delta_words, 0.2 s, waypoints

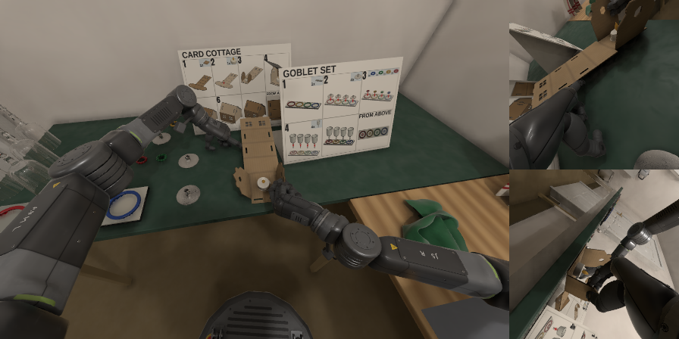R 72 407 288, -11 10 99, -99 1 -12, 0, tips 16 37 123, 25 50 124, 7 49 123, -10 43 56, -22 42 51. L -132 475 490, -4 100 0, -100 -4 4, 61, tips 16 -18 107, 26 -143 97, 6 -43 74, -10 -40 66, -22 -39 60. Base. Head 3 40. Camera 473, -1 77 64, 100 1 0

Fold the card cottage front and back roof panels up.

R right 0 tipaway 0t500525489i496489495m497488492r500500500l501500500 L right 3 up 1 tipaway 0t500500500i500500500m500500500r500500500l500500500 B500500500
